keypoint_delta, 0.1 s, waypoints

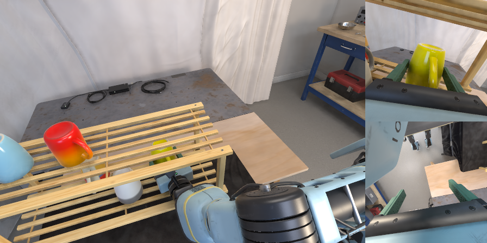R 555 206 575, 0 100 0, -96 0 -29, 110. L -106 542 468, -42 -1 91, 91 -1 42, 83. Camera 702, -5 64 77, 100 7 0

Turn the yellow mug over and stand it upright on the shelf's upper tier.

R501500499 L510500480491498495509497503
